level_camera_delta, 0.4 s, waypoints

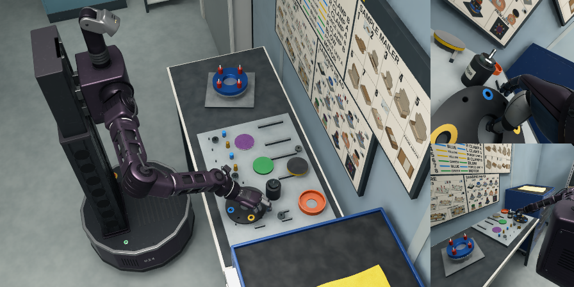R 45 1533 939, 29 96 -2, 91 -29 -29, 59, tips 13 3 105, 20 74 105, 5 75 105, -9 34 55, -18 33 50. Base. Camera 1577, -5 78 62, 100 7 0

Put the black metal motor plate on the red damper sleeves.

R501502499500500500492t500503500i500499500m500498500r500500498l500500498 B500500500
